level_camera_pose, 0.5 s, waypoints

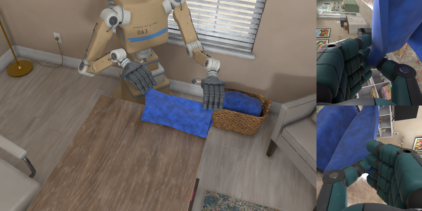R -59 1181 1237, 65 31 -69, 9 -94 -34, 0, tips 0 -11 178, 43 5 183, 14 5 183, -14 5 183, -43 5 183. L 296 1205 1113, -7 30 -95, -5 95 30, 0, tips 0 13 180, 43 -5 183, 14 -5 183, -14 -5 183, -43 -5 183. Camera 2145, 0 73 68, 100 0 0
R485795559565531431509406466000t500500500i500500500m500500500r500500500l500500500 L574801528493530405495595530000t500500500i500500500m500500500r500500500l500500500

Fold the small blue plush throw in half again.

R482778549563527428503406467000t500521490i500491496m500490496r500490496l500491496 L571785519500524403493597524000t500477488i500510495m500510495r500510495l500510495
